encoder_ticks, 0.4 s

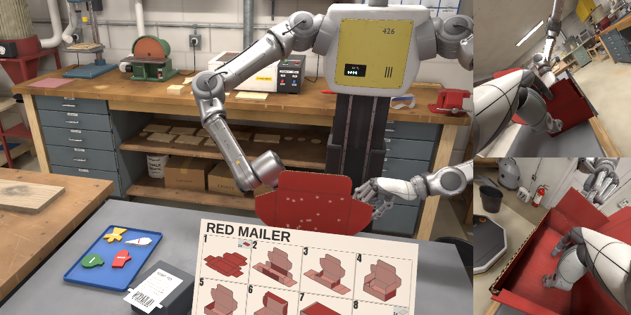R joints 46 52 -82 86 -72 37 108, 486 -145 858, 0 -1 -100, -4 100 -1, 29, tips 14 21 134, 17 84 134, 7 47 79, -11 43 71. L joints 47 53 -93 110 19 9 29, 468 22 946, 5 -52 -86, -10 85 -52, 33, tips 13 -16 134, 16 -84 135, 7 -47 81, -11 -43 71. Torso joints 881. Base. Camera 1480 -56 1568, -86 -26 -43, -28 96 -1
2574,2639,1117,3028,1232,2465,3273,29,14,21,134,17,84,134,7,47,79,-11,43,71,2580,2649,993,3294,2262,2152,2383,33,13,-16,134,16,-84,135,7,-47,81,-11,-43,71,881,0,0,2048

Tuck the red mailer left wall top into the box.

2571,2633,1111,3015,1226,2463,3270,33,13,17,134,17,85,135,7,47,79,-11,43,71,2510,2570,1049,3216,2266,2215,2337,32,13,-17,134,16,-84,135,6,-47,80,-11,-43,71,880,0,0,2048
